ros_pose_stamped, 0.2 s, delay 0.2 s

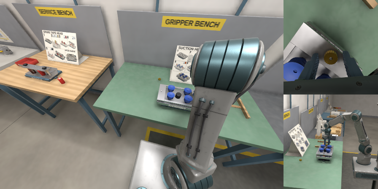R 485 -95 105, 0 0 -100, -70 -71 0, 47. Base. Head 14 49. Camera -1 169 589, 64 16 -75, 25 -97 0
pose: {position: {x: 0.4852, y: -0.0948, z: 0.1045}, orientation: {x: 0.925, y: -0.379, z: 0.000, w: 0.002}}
gripper: {position: 0.0475}
base: {forward: 0.0000, left: 0.0000, turn_left: 0.000}
head: {pan: 0.251, tilt: 0.852}

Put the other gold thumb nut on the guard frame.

pose: {position: {x: 0.4916, y: -0.0857, z: 0.1445}, orientation: {x: 0.937, y: -0.349, z: 0.002, w: 0.001}}
base: {forward: 0.0001, left: 0.0000, turn_left: 0.000}
head: {pan: 0.249, tilt: 0.851}
